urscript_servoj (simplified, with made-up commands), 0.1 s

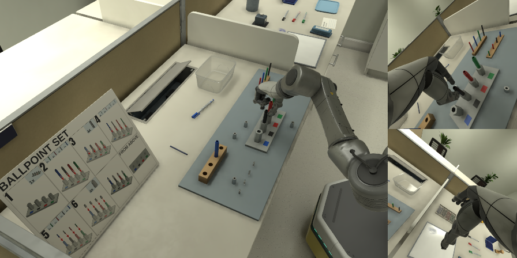R joints 64 76 -30 103 -105 89 -143, 605 -318 417, 0 0 -100, 100 0 0, 104, tips 9 -10 133, 25 112 135, 7 113 135, -11 113 131. L joints 28 60 -43 127 39 -61 36, 573 225 123, 5 -3 -100, -87 50 -6, 11, tips 15 -31 134, 16 -70 135, 7 -47 77, -11 -44 69. Torso joints 710. Base. Camera 394 1125 865, 33 -65 -69, -89 -46 1
right: servoj([1.1115, 1.3290, -0.5201, 1.7931, -1.8339, 1.5540, -2.4932])
right: rq_move(0)
right: set_thumb([0.009, -0.010, 0.133])
right: set_index([0.025, 0.112, 0.135])
right: set_middle([0.007, 0.113, 0.135])
right: set_ring([-0.011, 0.113, 0.131])
left: servoj([0.4834, 1.0387, -0.7445, 2.2250, 0.6864, -1.0730, 0.6370])
left: rq_move(228)
left: set_thumb([0.015, -0.031, 0.134])
left: set_index([0.016, -0.070, 0.135])
left: set_middle([0.007, -0.047, 0.077])
left: set_ring([-0.011, -0.044, 0.069])
set_torso([0.710])
set_base([0.000, 0.000, 0.0000])

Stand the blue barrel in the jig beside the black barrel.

left: servoj([0.5248, 1.1151, -0.6940, 2.2320, 0.8109, -1.0685, 0.6073])
left: set_thumb([0.015, -0.032, 0.134])
left: set_index([0.016, -0.069, 0.135])
left: set_middle([0.006, -0.047, 0.078])
left: set_ring([-0.011, -0.044, 0.071])
set_base([0.000, 0.000, 0.0003])
